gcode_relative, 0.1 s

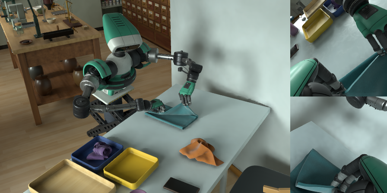R 423 -31 45, 2 41 -91, 4 91 41, 0, tips 16 45 121, 22 58 126, 4 55 124, -13 53 122, -28 55 110. L 588 24 133, 0 8 -100, 4 100 8, 0, tips 15 -40 125, 21 -51 126, 3 -51 126, -13 -47 122, -27 -49 110. Base. Camera 1496 -1370 1075, -58 66 -47, 77 63 -6

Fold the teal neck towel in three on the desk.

T1 G91 G1 X-1.1 Y4.0 Z7.3 A-1.8 B0.1 C0.0 S0.0
T1 M100 (thumb) 0.1 1.6 -1.0
T1 M100 (ring) -0.1 -1.9 0.2
T2 G91 G1 X1.3 Y3.1 Z1.6 A-0.4 B-0.4 C0.0 S0.0
